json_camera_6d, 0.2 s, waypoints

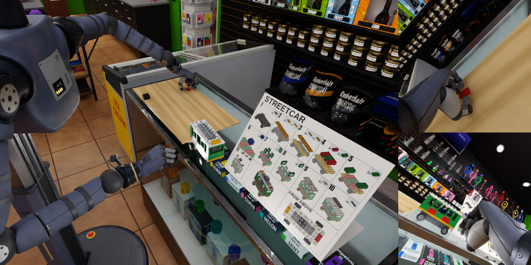R -75 89 914, 77 19 61, 45 -84 -31, 0, tips 21 44 80, 18 47 124, 6 43 74, -10 40 66, -22 39 60. L -57 -231 1491, 2 81 58, -93 22 -28, 12, tips 17 -28 106, 18 -67 108, 6 -43 75, -10 -40 66, -22 -39 60. Base. Camera 674, 0 -82 -58
{"right": {"position": [-0.075, 0.089, 0.914], "rotation": [-0.450, -0.515, 0.730, 0.451, -0.836, -0.312], "gripper": 0.000, "thumb": [0.021, 0.044, 0.080], "index": [0.018, 0.047, 0.124], "middle": [0.006, 0.043, 0.074], "ring": [-0.010, 0.040, 0.066], "little": [-0.022, 0.039, 0.060]}, "left": {"position": [-0.057, -0.231, 1.491], "rotation": [0.355, 0.540, -0.763, -0.935, 0.225, -0.276], "gripper": 0.012, "thumb": [0.017, -0.028, 0.106], "index": [0.018, -0.067, 0.108], "middle": [0.006, -0.043, 0.075], "ring": [-0.010, -0.040, 0.066], "little": [-0.022, -0.039, 0.060]}, "base": [0.000, 0.000, 0.000]}

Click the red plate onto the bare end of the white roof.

{"right": {"position": [-0.074, 0.089, 0.914], "rotation": [-0.450, -0.515, 0.730, 0.451, -0.836, -0.312], "gripper": 0.000, "thumb": [0.021, 0.045, 0.080], "index": [0.017, 0.048, 0.125], "middle": [0.006, 0.043, 0.074], "ring": [-0.010, 0.040, 0.066], "little": [-0.022, 0.039, 0.060]}, "left": {"position": [-0.058, -0.230, 1.492], "rotation": [0.356, 0.542, -0.762, -0.934, 0.222, -0.279], "gripper": 0.005, "thumb": [0.017, -0.033, 0.106], "index": [0.018, -0.062, 0.108], "middle": [0.006, -0.043, 0.075], "ring": [-0.010, -0.040, 0.067], "little": [-0.021, -0.039, 0.060]}, "base": [0.000, 0.000, 0.000]}
